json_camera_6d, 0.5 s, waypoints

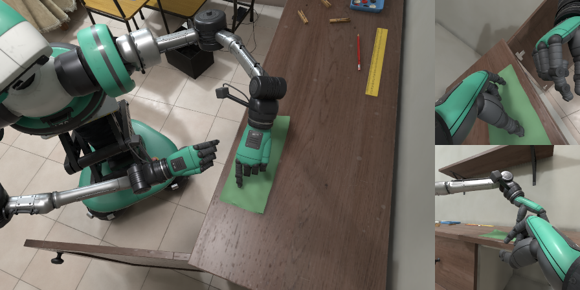R -15 -4 741, 69 -34 63, 62 -16 -77, 7, tips 15 31 124, 15 62 125, 6 44 74, -10 40 66, -22 39 60. L 76 54 693, 8 49 87, 33 -84 44, 68, tips 15 10 124, 15 -102 124, 6 -44 75, -10 -40 66, -21 -39 60. Camera 1454, -8 -48 -88
{"right": {"position": [-0.015, -0.004, 0.741], "rotation": [-0.363, -0.927, -0.095, 0.621, -0.164, -0.767], "gripper": 0.007, "thumb": [0.015, 0.031, 0.124], "index": [0.015, 0.062, 0.125], "middle": [0.006, 0.044, 0.074], "ring": [-0.010, 0.040, 0.066], "little": [-0.022, 0.039, 0.060]}, "left": {"position": [0.076, 0.054, 0.693], "rotation": [-0.939, -0.255, 0.232, 0.334, -0.835, 0.436], "gripper": 0.068, "thumb": [0.015, 0.010, 0.124], "index": [0.015, -0.102, 0.124], "middle": [0.006, -0.044, 0.075], "ring": [-0.010, -0.040, 0.066], "little": [-0.021, -0.039, 0.060]}}

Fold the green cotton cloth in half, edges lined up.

{"right": {"position": [-0.016, -0.004, 0.741], "rotation": [-0.363, -0.927, -0.095, 0.620, -0.164, -0.767], "gripper": 0.007, "thumb": [0.015, 0.031, 0.124], "index": [0.015, 0.063, 0.125], "middle": [0.006, 0.044, 0.074], "ring": [-0.010, 0.040, 0.066], "little": [-0.022, 0.039, 0.059]}, "left": {"position": [0.068, 0.061, 0.694], "rotation": [-0.939, -0.255, 0.232, 0.334, -0.835, 0.436], "gripper": 0.068, "thumb": [0.015, 0.010, 0.123], "index": [0.015, -0.102, 0.125], "middle": [0.006, -0.044, 0.075], "ring": [-0.010, -0.041, 0.065], "little": [-0.021, -0.040, 0.060]}}
